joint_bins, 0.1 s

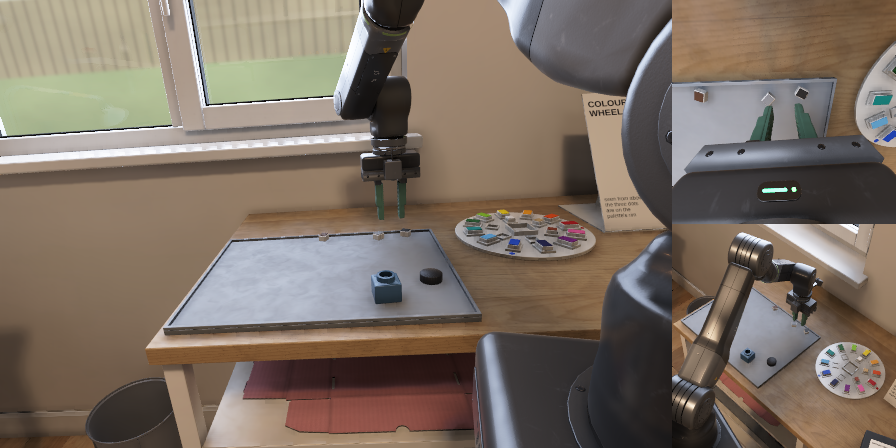R joints -31 62 64 0 54 15, 624 265 66, 0 -1 -100, 29 -96 1, 30. Torso joints 473. Base. Camera -145 159 312, 91 27 -32, 26 -96 -7

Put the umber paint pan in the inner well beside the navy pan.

120 132 119 128 133 153 70 128 128 128 128
